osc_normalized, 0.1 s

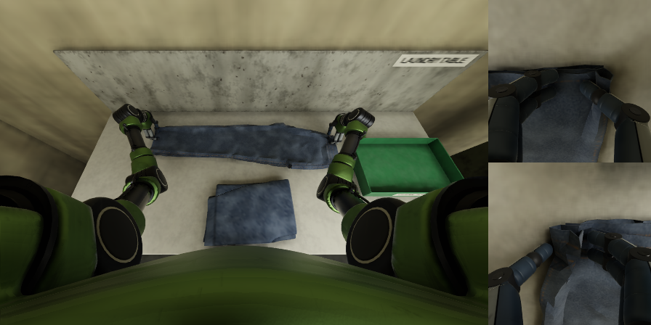R 637 -483 23, 0 0 -100, -100 -3 0, 41, tips 0 -30 146, 12 29 146, -12 29 146. L 660 497 21, 0 0 -100, 100 -4 0, 26, tips 0 21 145, 12 -22 146, -12 -23 146. Base. Head 0 63. Camera 97 0 775, 45 0 -89, 0 -100 0

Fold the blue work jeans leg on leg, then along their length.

[-0.008, 0.000, 0.000, 0.000, 0.000, 0.000, 0.12, 0.000, -0.022, 0.000, 0.000, 0.032, -0.002, 0.000, 0.030, -0.002, 0.013, -0.004, -0.001, 0.000, 0.000, 0.000, 0.07, 0.000, 0.051, -0.006, 0.000, -0.048, -0.008, 0.000, -0.042, -0.003, 0.000, 0.000, 0.000, 0.000, 0.000]
